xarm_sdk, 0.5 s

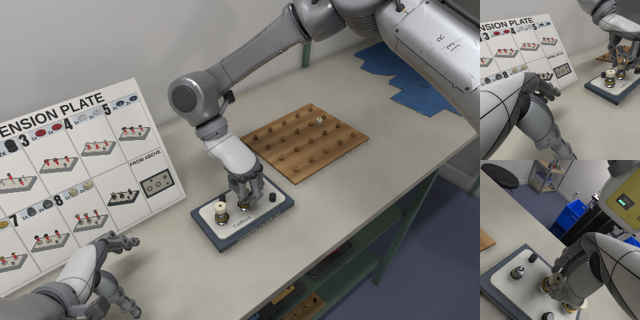R 539 -142 79, 0 0 -100, -100 -7 0, 21, tips 15 29 134, 26 65 136, 7 67 136, -11 44 71. L 532 128 78, -6 -46 -89, -91 40 -15, 104, tips 9 10 133, 25 -112 135, 6 -113 135, -11 -113 131. Base. Camera 189 160 601, 56 -47 -68, -67 -74 -4
right.set_servo_cartesian([539.5, -142.3, 79.3, 180.0, 0.0, -86.2])
right.set_gripper_position(171)
right.move_thumb(15.0, 28.9, 134.2)
right.move_index(26.4, 64.9, 135.9)
right.move_middle(6.9, 67.0, 135.5)
right.move_ring(-10.9, 43.7, 71.0)
left.set_servo_cartesian([532.0, 128.0, 78.1, -170.7, -25.8, -117.9])
left.set_gripper_position(850)
left.move_thumb(8.8, 9.9, 133.1)
left.move_index(24.9, -112.5, 134.8)
left.move_middle(6.5, -112.6, 135.3)
left.move_ring(-11.4, -113.3, 131.3)
base.move(0.0, 0.0, 0.0)

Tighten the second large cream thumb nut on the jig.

right.set_servo_cartesian([540.0, -142.0, 78.4, 180.0, 0.1, -112.2])
right.set_gripper_position(26)
right.move_thumb(16.0, 35.9, 133.2)
right.move_index(25.4, 61.9, 134.9)
right.move_middle(7.0, 62.7, 134.4)
right.move_ring(-10.9, 43.7, 66.3)
left.set_servo_cartesian([532.2, 127.9, 78.0, -170.7, -25.8, -117.9])
